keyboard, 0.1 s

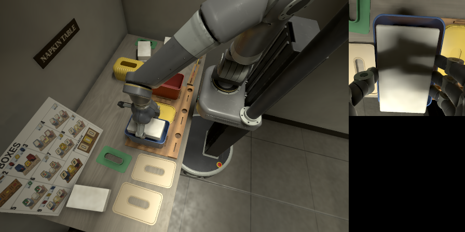R -85 664 315, 0 100 0, 24 0 97, 85, tips 0 -58 176, 30 51 178, 0 51 178, -30 50 178. Base. Camera 836, 6 88 48, 100 -7 0

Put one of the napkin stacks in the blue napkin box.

> f2 x15
